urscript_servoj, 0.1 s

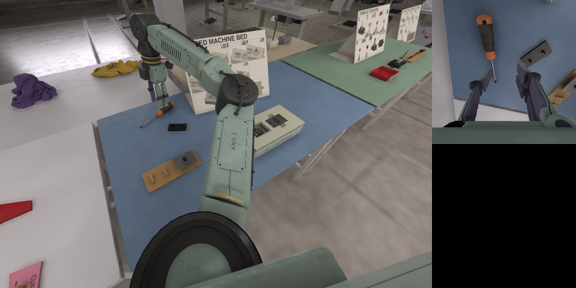R joints 30 100 -78 68 104 -102 -84, 821 89 106, -7 14 -99, -80 -60 -3, 50. Torso joints 618. Base. Head -13 51. Camera 230 -18 492, 62 -15 -77, -23 -97 0
servoj([0.5182, 1.7418, -1.3614, 1.1949, 1.8141, -1.7835, -1.4727])
rq_move(148)
set_torso([0.618])
set_base([0.000, 0.000, 0.0000])
set_head([-0.2349, 0.8844])

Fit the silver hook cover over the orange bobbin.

servoj([0.6581, 1.7636, -1.3512, 1.4576, 1.7856, -1.6648, -1.2067])
set_base([0.000, 0.000, -0.0001])
set_head([-0.2335, 0.8841])
